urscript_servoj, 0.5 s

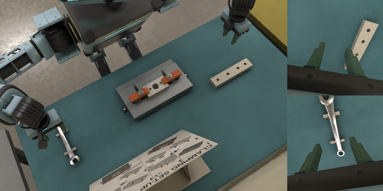R joints 144 80 -91 115 102 -106 35, 412 -427 121, 1 0 -100, 1 -100 0, 60. L joints 148 73 -95 117 -74 104 -43, 419 371 132, 0 0 -100, 100 2 0, 42. Torso joints 330. Base. Camera 850 -239 1002, -40 17 -90, 51 86 -6
servoj([2.5090, 1.4021, -1.5838, 1.9993, 1.7771, -1.8554, 0.6195]) # right
rq_move(116) # right
servoj([2.5896, 1.2727, -1.6545, 2.0385, -1.2914, 1.8205, -0.7513]) # left
rq_move(156) # left
set_torso([0.330])
set_base([0.000, 0.000, 0.0000])

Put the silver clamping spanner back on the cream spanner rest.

servoj([2.5153, 1.3951, -1.5738, 1.9929, 1.7879, -1.8817, 0.6240]) # right
